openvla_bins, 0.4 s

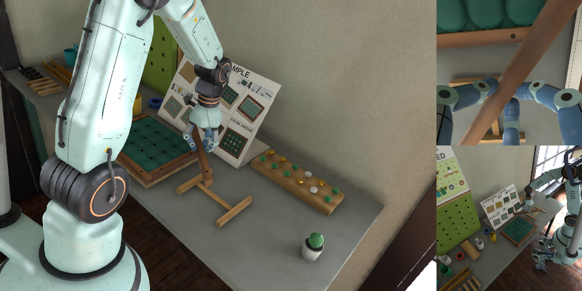R -48 3 965, -14 80 58, 97 -2 26, 18, tips 0 -23 147, 12 9 144, -10 9 145. Base. Camera 678, 12 -80 -59

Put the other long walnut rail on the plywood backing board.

94 86 177 134 82 97 5 128 128 128 128 128 128 128 128 128 128 128 128
